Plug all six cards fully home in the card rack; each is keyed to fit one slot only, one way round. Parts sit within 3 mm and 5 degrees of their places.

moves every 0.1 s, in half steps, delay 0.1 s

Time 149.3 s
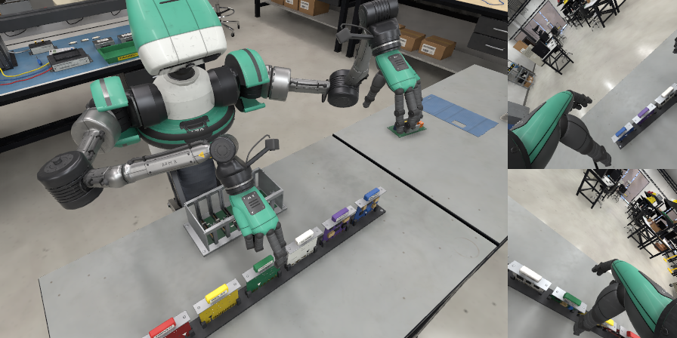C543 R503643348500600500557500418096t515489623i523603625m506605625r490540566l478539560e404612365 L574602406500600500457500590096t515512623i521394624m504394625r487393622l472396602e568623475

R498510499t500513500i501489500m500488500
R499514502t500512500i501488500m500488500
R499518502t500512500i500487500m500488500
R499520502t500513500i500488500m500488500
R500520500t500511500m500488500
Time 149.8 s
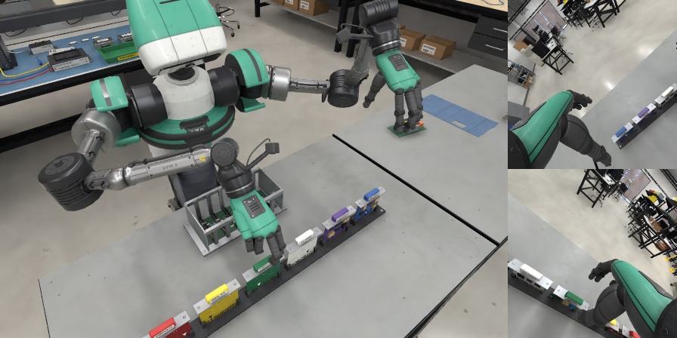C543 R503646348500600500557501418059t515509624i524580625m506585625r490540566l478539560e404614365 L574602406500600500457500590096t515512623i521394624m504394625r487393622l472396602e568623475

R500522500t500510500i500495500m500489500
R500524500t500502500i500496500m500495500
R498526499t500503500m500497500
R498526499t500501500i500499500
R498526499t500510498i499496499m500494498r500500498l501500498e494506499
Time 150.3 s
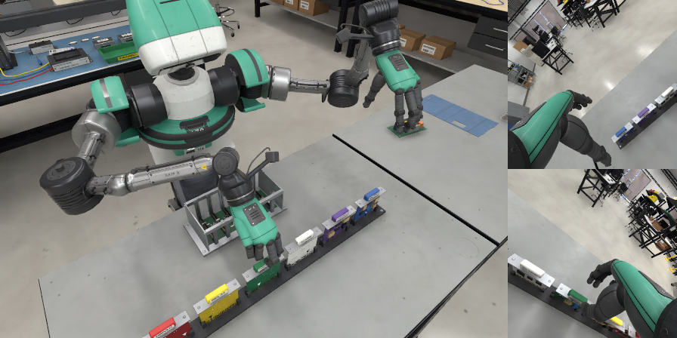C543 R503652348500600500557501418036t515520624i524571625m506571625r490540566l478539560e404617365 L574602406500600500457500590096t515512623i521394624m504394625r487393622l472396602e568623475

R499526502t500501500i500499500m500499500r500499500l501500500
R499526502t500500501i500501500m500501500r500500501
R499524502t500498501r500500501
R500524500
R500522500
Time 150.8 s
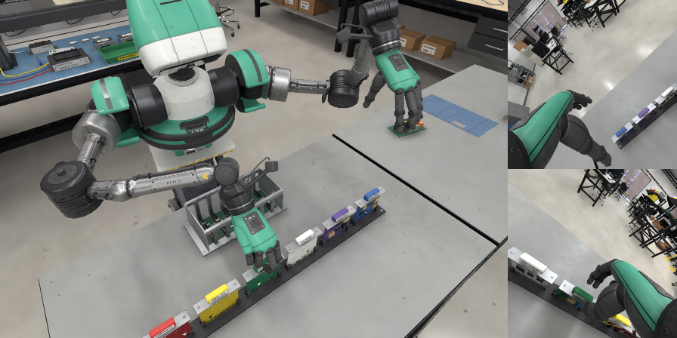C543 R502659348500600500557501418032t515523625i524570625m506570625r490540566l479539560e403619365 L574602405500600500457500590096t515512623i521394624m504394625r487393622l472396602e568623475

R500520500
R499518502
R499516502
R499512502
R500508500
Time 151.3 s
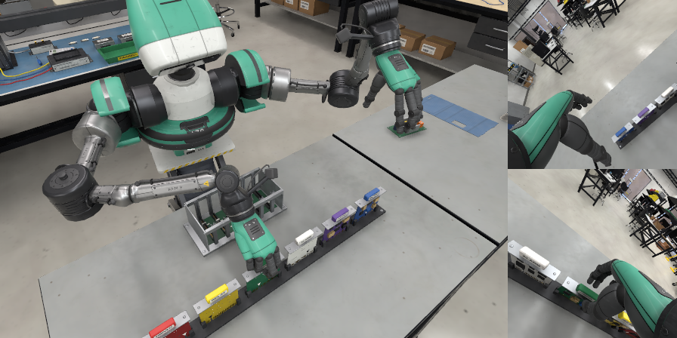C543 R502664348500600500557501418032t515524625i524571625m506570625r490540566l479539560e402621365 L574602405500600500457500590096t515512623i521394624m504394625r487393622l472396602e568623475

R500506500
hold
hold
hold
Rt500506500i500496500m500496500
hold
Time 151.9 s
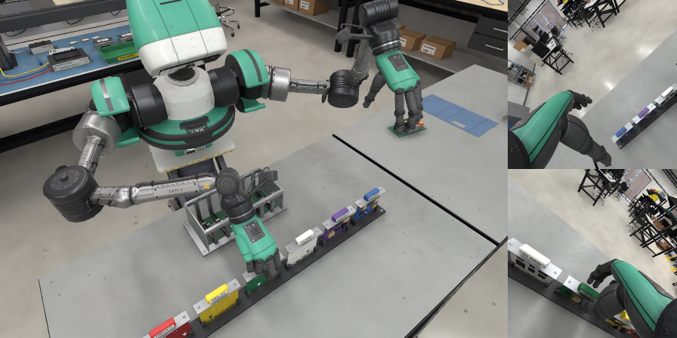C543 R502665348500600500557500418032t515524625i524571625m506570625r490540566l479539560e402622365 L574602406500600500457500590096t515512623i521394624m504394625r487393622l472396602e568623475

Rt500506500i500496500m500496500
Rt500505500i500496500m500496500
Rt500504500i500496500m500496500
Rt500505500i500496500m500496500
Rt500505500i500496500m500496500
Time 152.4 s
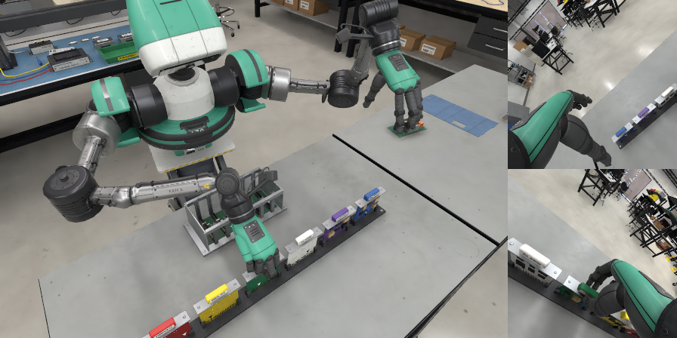C543 R502665348500600500557500418017t515532625i524564625m506564625r490540566l479539560e402622365 L574602406500600500457500590096t515512623i521394624m504394625r487393622l472396602e568623475

Rt500505500i500496500m500496500
Rt500500499i500495500m501500500
Rt500508497i500498499m500497498
Rt502522492i498492497m499490496r500500497l500500498
Rt504534485i497486494m499485493l500500497
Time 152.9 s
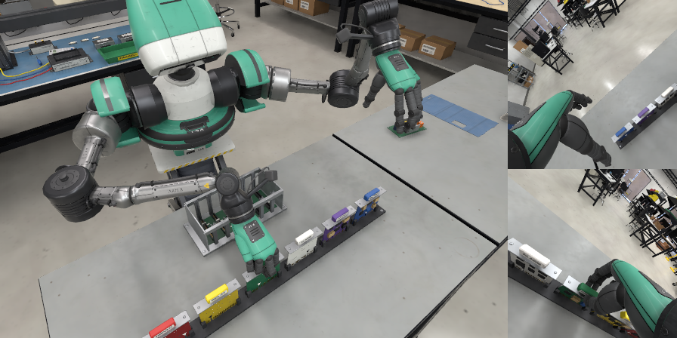C543 R502665348500600500557500418012t515534625i524560626m507562625r490540566l479539560e402622365 L574602406500600500457500590096t515512623i521394624m504394625r487393622l472396602e568623475

Rt505536482i497483493m499482491r500500497
Rm499481490r500500497l501500497
Rr500500497
Rr500500497l501501498
Rr500500497l500500498
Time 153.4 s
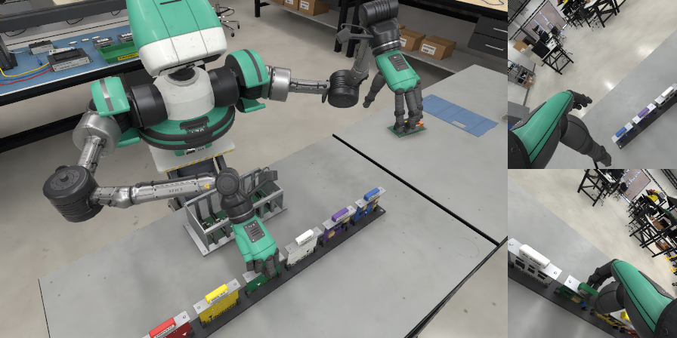C543 R502665348500600500557500418009t515537624i523560625m506563626r490540562l479539556e402622365 L574602405500600500457500590096t515512623i521394624m504394625r487393622l472396602e568623475

hold
Rt505534483r500501497l500500498
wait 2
Rt502518493i499491497m500490496
Rt500501500i500500501m500499500r500499501l500500501
Rt500499500i500501500m500501500
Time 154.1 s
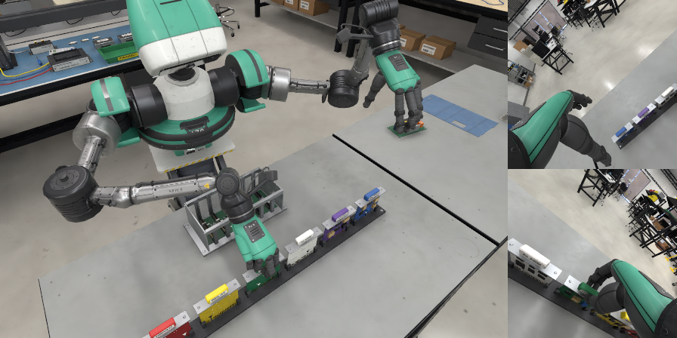C543 R502665348500600500557500418010t515537624i523560625m506563626r491541557l479540552e402622365 L574602406500600500457500590096t515512623i521394624m504394625r487393622l472396602e568623475

Rt500499500i500502500m500502500
Rt500498499i500502499m500503499
Rt500498500i500502500m500503500
Rt500496500i500503500
Rt500495500i500501500m500499500r500500502l500500501
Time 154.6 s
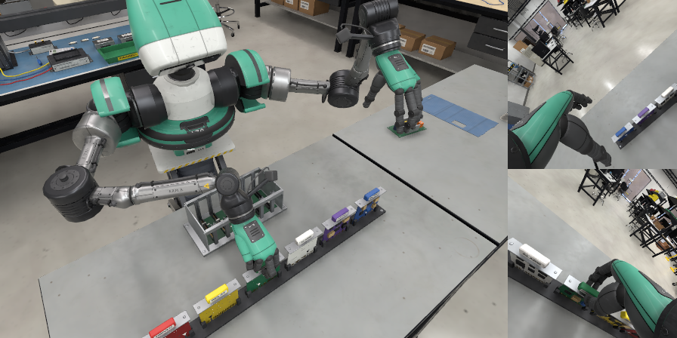C543 R502665348500600500557500418016t515534624i523563625m506566625r491540558l479540553e402622365 L574602405500600500457500590096t515512623i521394624m504394625r487393622l472396602e568623475

Rl500500503
Rt500498500r499501504l500500503
R500498500r499500504l500500503
R500496500r500501503
R500494500r500500502l500500502
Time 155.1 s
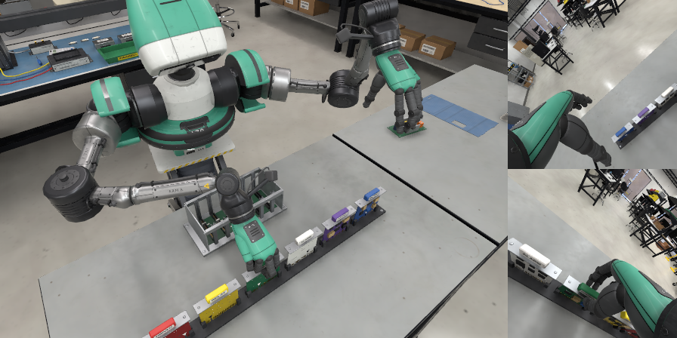C543 R502665348500600500557501418021t515529624i523565625m506565625r490540562l478540557e402622365 L574602406500600500457500590096t515512623i521394624m504394625r487393622l472396602e568623475

R500494500r500500502
R502494501r500500502
Rl501500501
hold
hold
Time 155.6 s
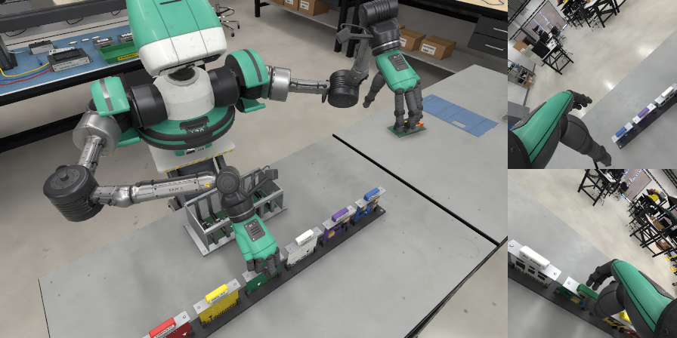C543 R503664348500600500557501418021t515529624i523565625m506565625r490540565l478540559e403622365 L574602406500600500457500590096t515512623i521394624m504394625r487393622l472396602e568623475

Rt500505500i500495500m500495500
Rl500499500
Rt500505500i500495500m500495500
Rt500504500i500494500m500495500
Rt500499500i500498500m500497500
Rt502513496i499494498m500494497r500500499l500500499
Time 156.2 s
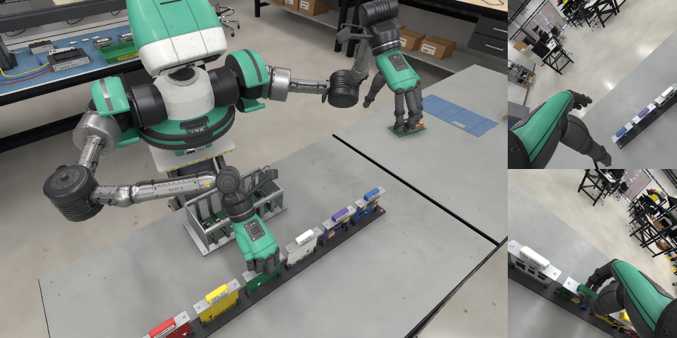C543 R503664348500600500557500418011t515533625i524559626m506559626r490540566l479539559e403622365 L574602406500600500457500590096t515512623i521394624m504394625r487393622l472396602e568623475

Rt503528489i498489495m500489494r500500497l500500498
Rt505537482i497484492m499485491l501500497
Rr500500497l501501497
Ri496482493m499483491r500500497
Rr500500497l500500498
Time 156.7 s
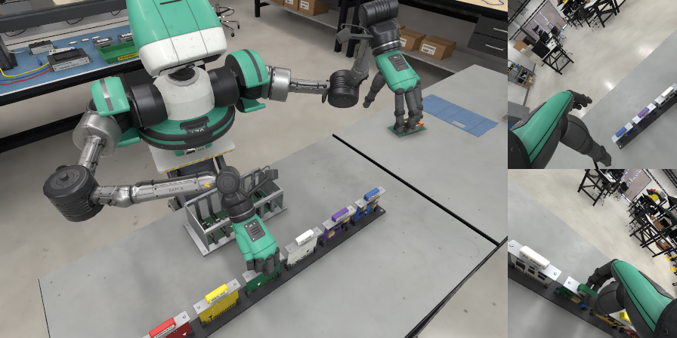C543 R503664348500600500557501418008t515535624i524558625m505558625r490540563l479539556e403622365 L574602405500600500457500590096t515512623i521394624m504394625r487393622l472396602e568623475

Ri497481492r500500497l500500498
hold
Rr500501497l500501498
hold
hold
Ri498482492r499501499l500501499
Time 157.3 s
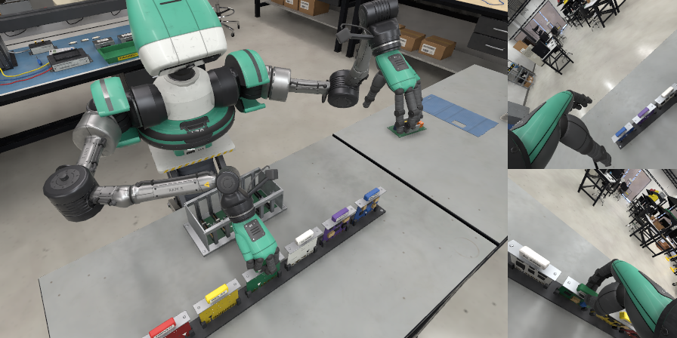C543 R503664348500600500557500418008t515535624i523558625m508558625r490541557l479540552e403622365 L574602405500600500457500590096t515512623i521394624m504394625r487393622l472396602e568623475

R500496500
R499492502
R499488502r500501499l500501499
R499484502
R500482500
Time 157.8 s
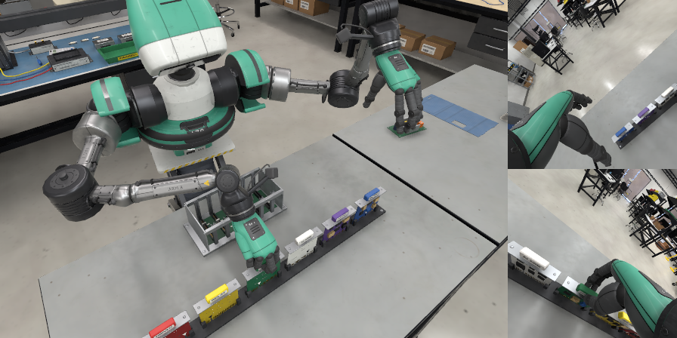C543 R503663348500600500557500418008t516535624i525558625m509558625r490542557l478542551e403621365 L574602405500600500457500590096t515512623i521394624m504394625r487393622l472396602e568623475

R500480500
R500478500
R499476502
R499474502e500482500
R499472502
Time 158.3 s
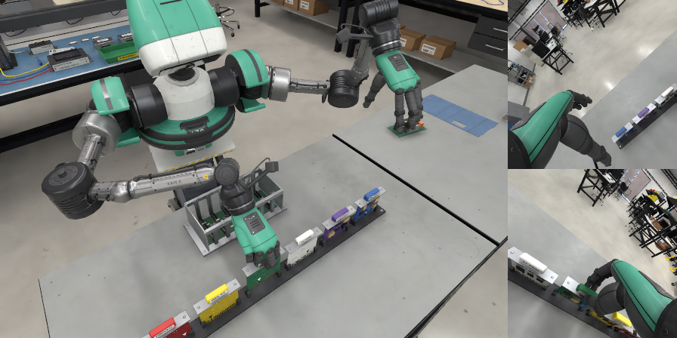C543 R503658348500600500557500418008t516535624i525558625m509558625r490542556l478542551e403620365 L574602405500600500457500590096t515512623i521394624m504394625r487393622l472396602e568623475

R497470501
R498472503500498500500
R494470506500496500500
R494470510500492500500
R493470512500490500500
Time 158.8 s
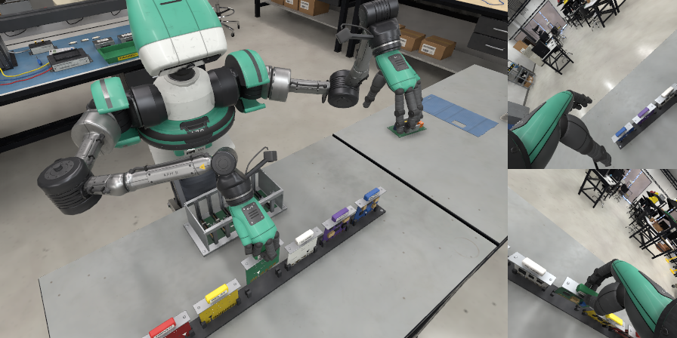C543 R502651349500600500559500419008t516535624i525558625m509558625r490542556l478542551e403616365 L574602405500600500457500590096t515512623i521394624m504394625r487393622l472396602e568623475

R491470515500486500500
R489468517500484500500
R487470520500480500500
R488472523500476500500
R489474529501474498500
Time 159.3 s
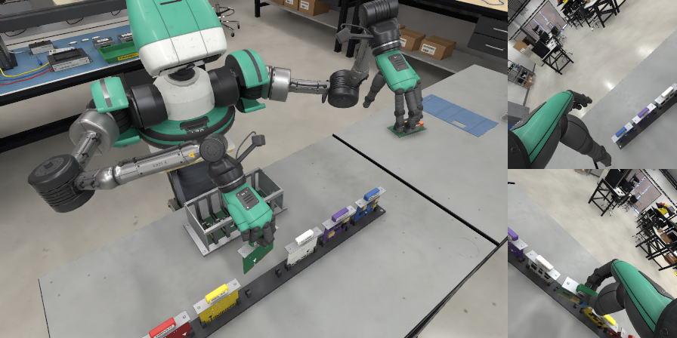C543 R499643353500600500570500428008t516535624i525558625m509558625r490542556l478542551e399614365 L574602405500600500457500590096t515512623i521394624m504394625r487393622l472396602e568623475

R492474535503472499500t505535483i495483493m496482491r500501500
R495476542502470501500e487490502
R497478543500468500500
R499480547500468500500i497481492m500484492
R501484548500466500500
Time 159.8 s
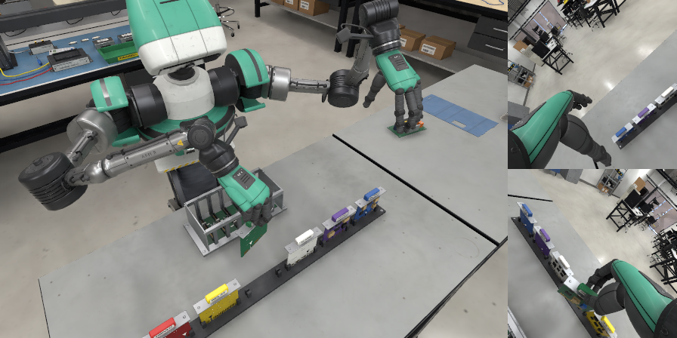C543 R498637363500600500586500449008t516535624i523559626m504557625r490543556l478542551e395612365 L574602406500600500457500590096t515512623i521394624m504394625r487393622l472396602e568623475

R504488550500464500500
R504490550500464500500
R505492553502464501500
R505492553503464499500
R506494555501462498500
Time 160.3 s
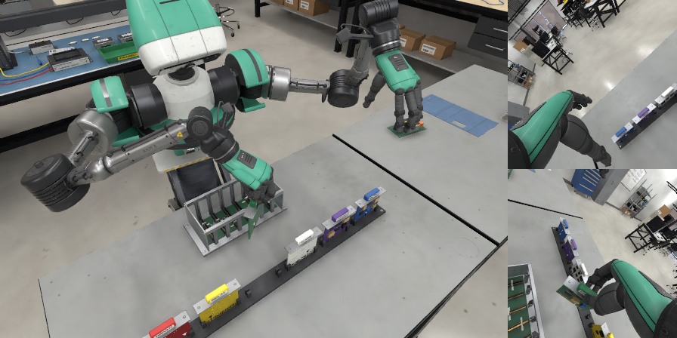C543 R499635375500600500597500477008t516535624i524558626m504557625r490543556l478542551e396613365 L574602405500600500457500590096t515512623i521394624m504394625r487393622l472396602e568623475

R506496558500462500500t504535483
R510496560500462500500
R511498558500464500500e519500500
R509500557500466500500
R507500556500466500500
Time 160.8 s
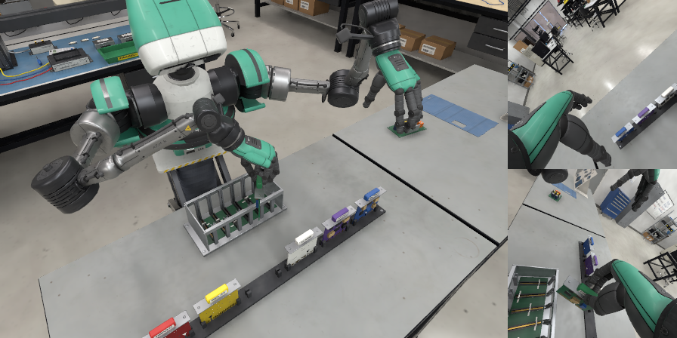C543 R501634390500600500600500510008t516535624i524558626m504557625r490543556l478542551e400615365 L574602406500600500457500590096t515512623i521394624m504394625r487393622l472396602e568623475

R510500556503466499500t503534483
R511500554503468499500
R508500552500472500500
R506498548500474500500
R505498545500474500500
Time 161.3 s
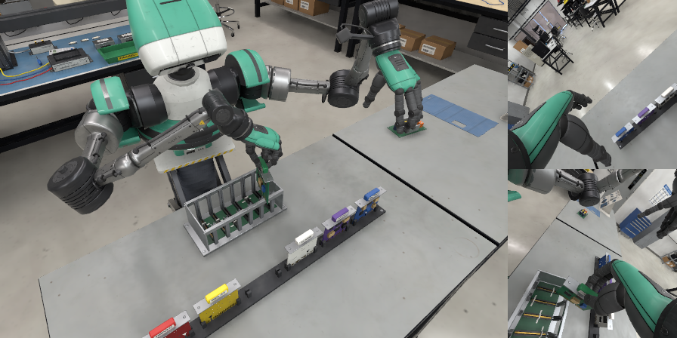C543 R503634402500600500594500535008t515535624i524558626m504558625r490543556l478542551e407616366 L574602405500600500457500590096t515512623i521394624m504394625r487393622l472396602e568623475

R504498543500476500500
R504500540500480500500
R501500536500482500500
R500500531500486500500
R498502527501490498500
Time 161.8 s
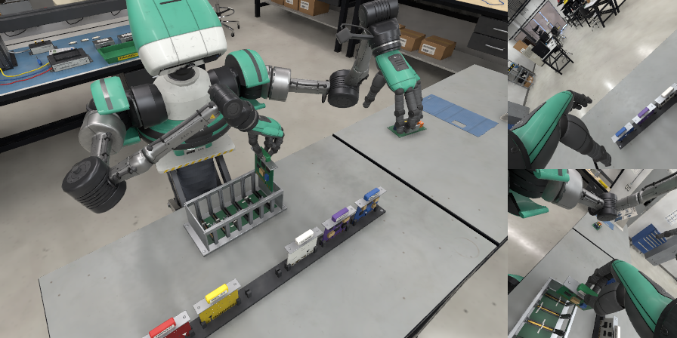C543 R504634414500600500584500554008t515535624i524558626m504558625r490543556l478542551e414617367 L574602406500600500457500590096t515512623i521394624m504394625r487393622l472396602e568623475

R495504523501494498500
R494508517500496500500
R494508513
R496508510t502534483i496481491m501484491
R497506508
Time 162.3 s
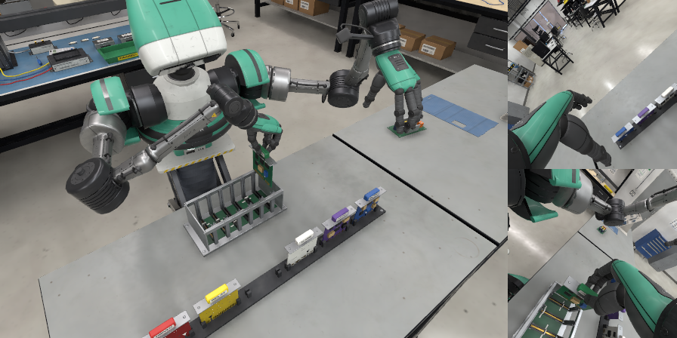C543 R503636418500600500582500557008t515535624i524558626m504558625r490543556l478542551e415619367 L574602406500600500457500590096t515512623i521394624m504394625r487393622l472396602e568623475

R498506503
R499504502
R500504500
hold
hold
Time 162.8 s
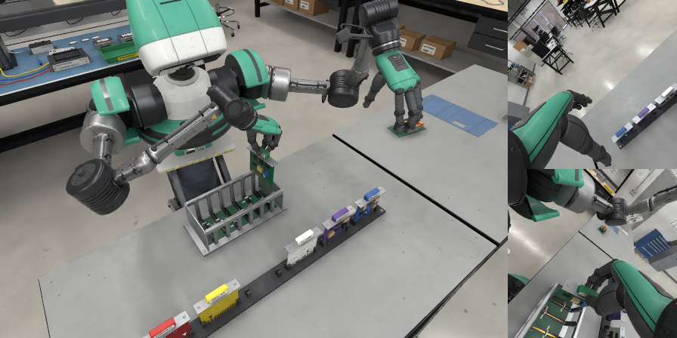C543 R503638419500600500582500557007t513535624i524557625m507559626r490543556l478542551e415619367 L574602406500600500457500590096t515512623i521394624m504394625r487393622l472396602e568623475

hold
R498500499500502500500t506534483i496483492m498482490
R498502499501504498500
R498504499499508497500e489494498
R499504502498510496500
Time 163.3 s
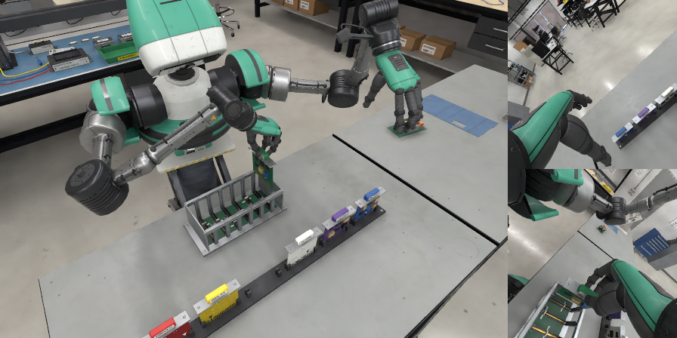C543 R503638419501600500583499555008t514534624i525557625m500557624r490543556l478542551e415620367 L574602406500600500457500590096t515512623i521394624m504394625r487393622l472396602e568623475

R499504502498512496500
R499506502500512496500
R498504499499510497500
R498504499499506497500
hold
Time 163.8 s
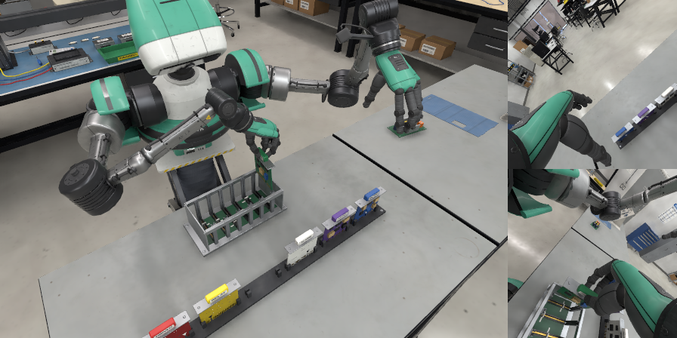C543 R503640419504600499588497547008t514534624i525557625m500557624r490543556l478542551e412619366 L574602405500600500457500590096t515512623i521394624m504394625r487393622l472396602e568623475

Rt503535483i495482492m505483491
hold
hold
hold
hold
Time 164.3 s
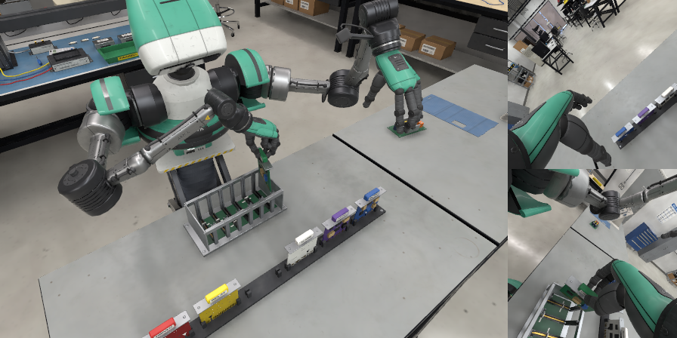C543 R503640419504600499588497547007t514535624i520558625m500556624r490543556l478542551e411619366 L574602406500600500457500590096t515512623i521394624m504394625r487393622l472396602e568623475

hold
Rt502535482
hold
hold
Rt501535483i500480491
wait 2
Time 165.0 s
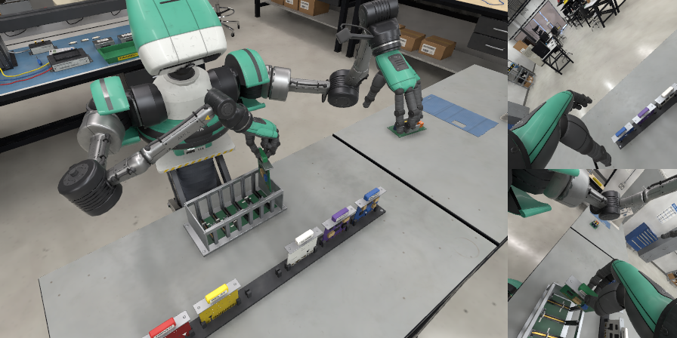C543 R503640419504600499588497547007t514535624i518558625m500556624r490543556l478542551e411619366 L574602406500600500457500590096t515512623i521394624m504394625r487393622l472396602e568623475

Rt500535483
Rt499530486i503483493m505486492
Rt498525490i504485495m505488494
Rt497522491i502487495m504490495
Rt498520492i499490496m500491496
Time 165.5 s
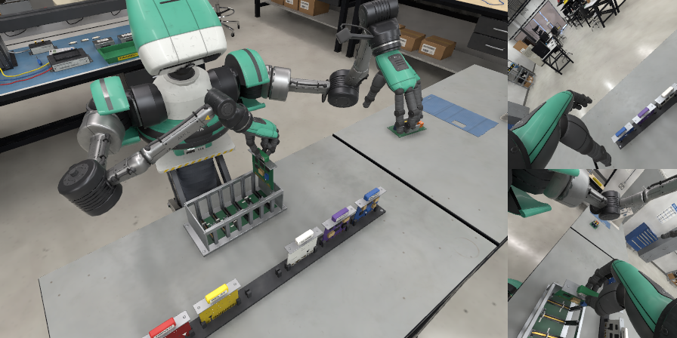C543 R503640419504600499588497547008t511534624i523556625m506559626r490543556l478542551e411619366 L574602406500600500457500590096t515512623i521394624m504394625r487393622l472396602e568623475

Rt500518493i498493497m500491496
Rt503516495i499495498
Rt505515495
Rt505515496m498489496
Rt505515496i499496498
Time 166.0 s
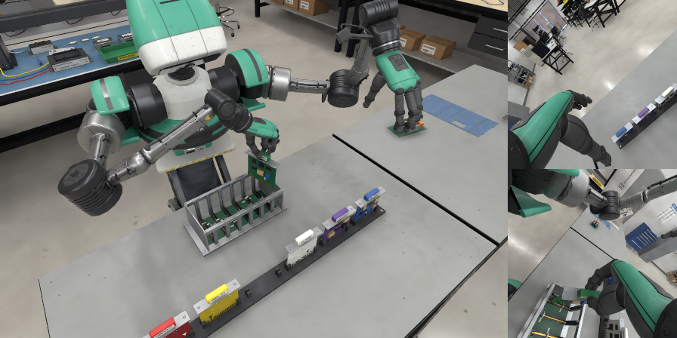C543 R503640419504600499588497547008t509535623i523555624m508561626r490543556l478542551e411619366 L574602406500600500457500590096t515512623i521394624m504394625r487393622l472396602e568623475

Rt505515496
Rm499491496
hold
Rt503515495i499493498
hold
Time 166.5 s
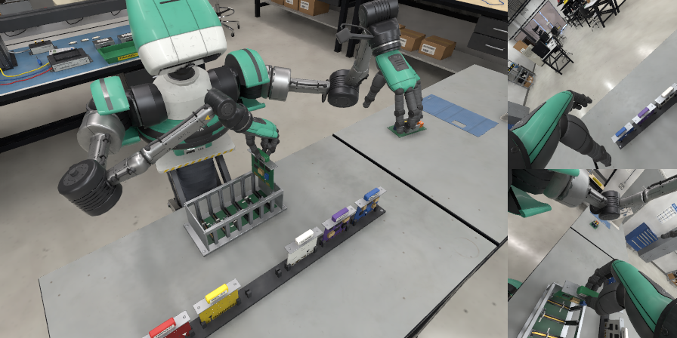C543 R503640419504600499588497547009t512534624i523557625m506560626r490543556l478542551e411619366 L574602406500600500457500590096t515512623i521394624m504394625r487393622l472396602e568623475

Rt503515495
hold
hold
hold
Rt504515495
hold
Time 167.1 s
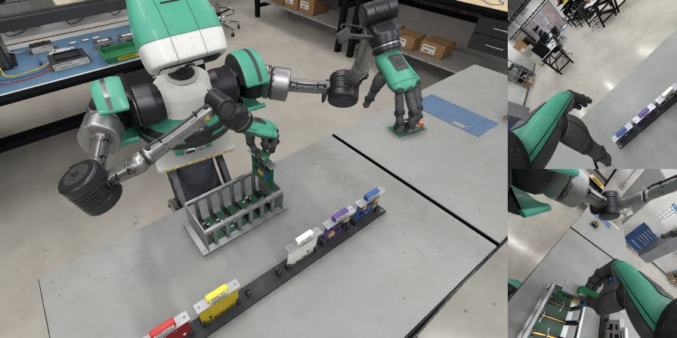C543 R503640419504600499588497547009t512534624i523557625m506560626r490543556l478542551e411619366 L574602406500600500457500590096t515512623i521394624m504394625r487393622l472396602e568623475

hold
hold
hold
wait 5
Rt504515495
hold
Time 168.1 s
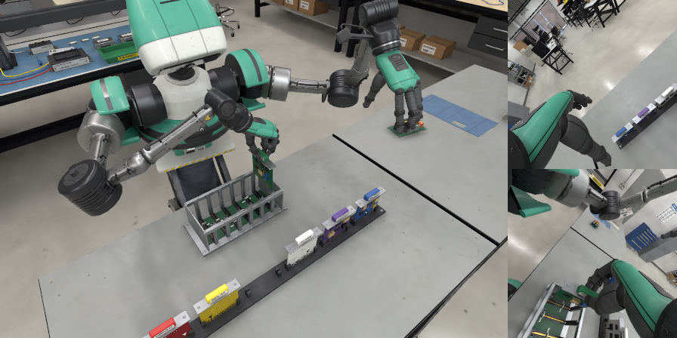C543 R503640419504600499588497547009t513534624i523557625m506559626r490543556l478542551e411619366 L574602406500600500457500590096t515512623i521394624m504394625r487393622l472396602e568623475

hold
hold
hold
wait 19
Rt504515495
hold
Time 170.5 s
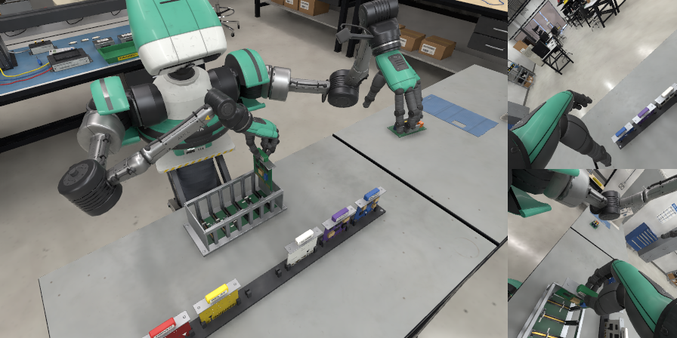C543 R503640419504600499588497547009t514534624i524558626m506559626r490543556l478542551e411619366 L574602406500600500457500590096t515512623i521394624m504394625r487393622l472396602e568623475

hold
hold
hold
hold
R500498500502498501500
R502498501501494503500
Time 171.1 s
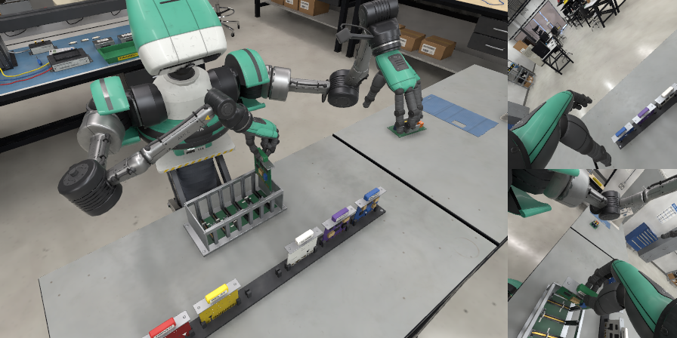C543 R503640419504600499588497547009t516534624i524558626m506558625r490543556l478542551e411619366 L574602406500600500457500590096t515512623i521394624m504394625r487393622l472396602e568623475

R502500501502488504500
R503500499502486504500
R501500498504486505500
R501500498502488504500
R500504500
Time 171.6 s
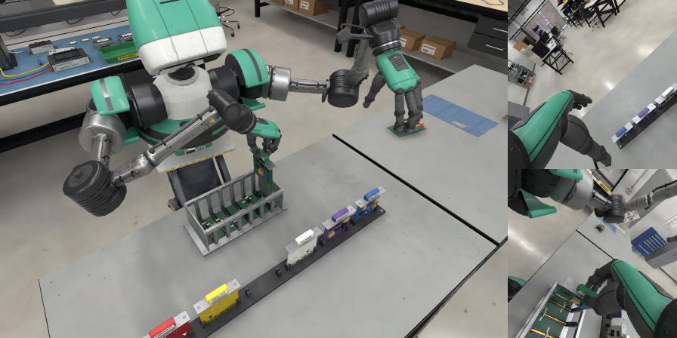C543 R503640419501600501584498555009t516534624i524558626m506558625r490543556l478542551e414620367 L574602406500600500457500590096t515512623i521394624m504394625r487393622l472396602e568623475

R500508500
R500510500
R500510500
R499510502
R497512501
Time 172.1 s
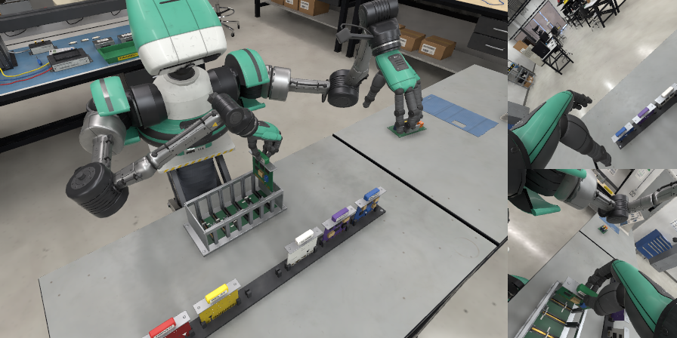C543 R503642419500600502582499557009t516534624i524558626m506558625r490543556l478542551e414622367 L574602406500600500457500590096t515512623i521394624m504394625r487393622l472396602e568623475

R497512501
R498510499
R500510500
R500510500t502515495
R499508502
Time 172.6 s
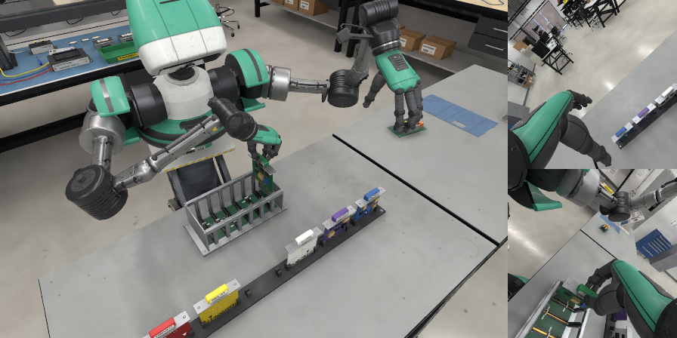C543 R503645418501600502582499557009t516534624i524558626m506558625r490543556l478542551e413623367 L574602406500600500457500590096t515512623i521394624m504394625r487393622l472396602e568623475

hold
hold
hold
R500500500
R502504501
R502508501
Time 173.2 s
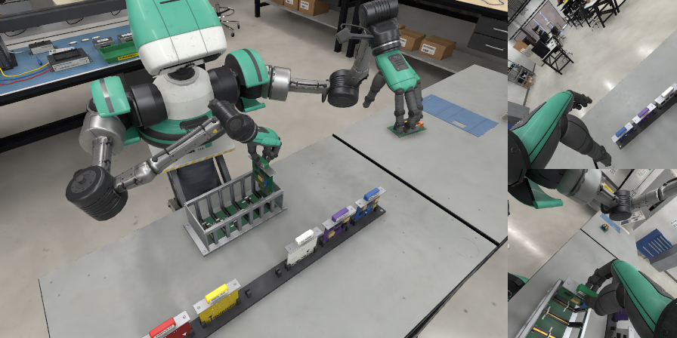C543 R503646419500600502582499557009t515534624i524558626m506558625r490543556l478542551e413624367 L574602406500600500457500590096t515512623i521394624m504394625r487393622l472396602e568623475

R500510500
R500510500
R500510500
R500510500
R498510499
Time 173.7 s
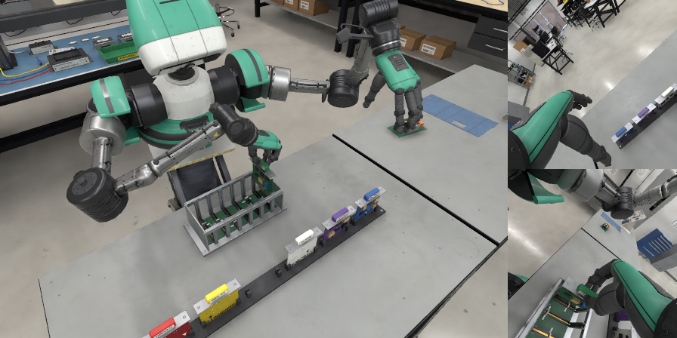C543 R503649419500600502582499557009t515534624i524558626m506558625r490543556l478542551e413625367 L574602406500600500457500590096t515512623i521394624m504394625r487393622l472396602e568623475

R497510501
R499508502
R500510500499500502500
R500510500e498496499
R500512500
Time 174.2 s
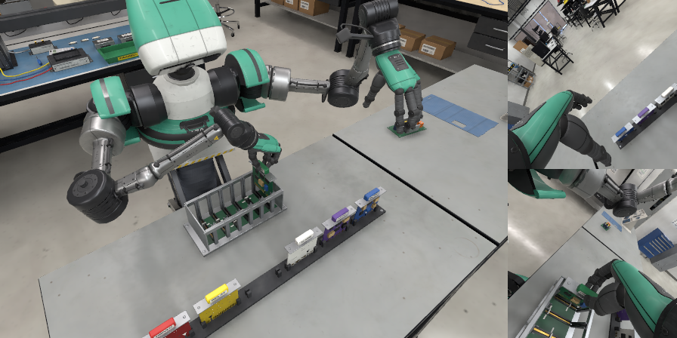C543 R503652419500600501582499557009t515534624i524558626m506558625r490543556l478542551e412627367 L574602406500600500457500590096t515512623i521394624m504394625r487393622l472396602e568623475

R500510500
R500510500
R499512502
R499514502
R500512500
